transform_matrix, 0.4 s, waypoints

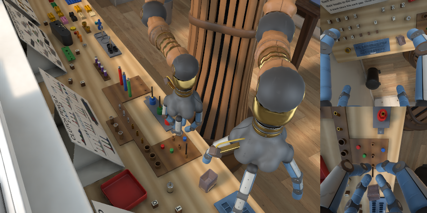R 611 79 143, -1 -1 -100, -20 98 -1, 22, tips 0 -21 179, 21 0 179, -1 21 179, -21 0 178. L 849 360 360, 0 0 -100, 0 -100 0, 195, tips 0 110 179, 110 0 179, 0 -110 179, -110 0 179. Camera 1302 361 1020, -61 -33 -72, -45 89 -2
right matrix: -0.981 -0.195 -0.008 0.611 -0.195 0.981 -0.015 0.079 0.011 -0.013 -1.000 0.143; gripper: 0.022; thumb: 0.000 -0.021 0.179; index: 0.021 0.000 0.179; middle: -0.001 0.021 0.179; ring: -0.021 0.000 0.178
left matrix: 1.000 0.000 -0.002 0.849 0.000 -1.000 0.001 0.360 -0.002 -0.001 -1.000 0.360; gripper: 0.195; thumb: 0.000 0.110 0.179; index: 0.110 0.000 0.179; middle: 0.000 -0.110 0.179; ring: -0.110 0.000 0.179

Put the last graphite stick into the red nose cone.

right matrix: -0.981 -0.195 0.000 0.638 -0.195 0.981 0.000 0.113 0.000 0.000 -1.000 0.129; thumb: 0.000 -0.020 0.178; ring: -0.020 0.000 0.178
left matrix: 1.000 0.000 -0.001 0.849 0.000 -1.000 0.001 0.360 -0.001 -0.001 -1.000 0.360
